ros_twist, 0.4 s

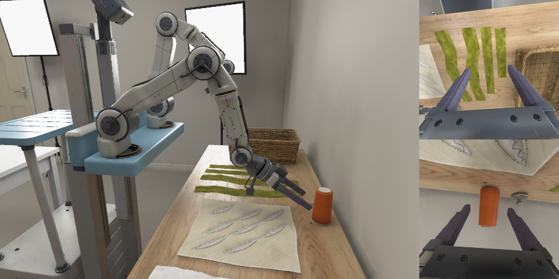R 866 -154 957, 82 4 -57, -5 100 0, 80. L 578 199 1104, 0 0 -100, 0 100 0, 80. Camera 713 -944 1374, -18 94 -28, 98 18 -1

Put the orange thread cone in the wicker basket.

right_twist: {linear: {x: 0.123, y: 0.005, z: -0.091}, angular: {x: 0.00, y: 0.00, z: 0.00}}
right_gripper: {position: 0.080}
left_twist: {linear: {x: 0.000, y: 0.000, z: 0.000}, angular: {x: 0.00, y: 0.00, z: 0.00}}
left_gripper: {position: 0.080}
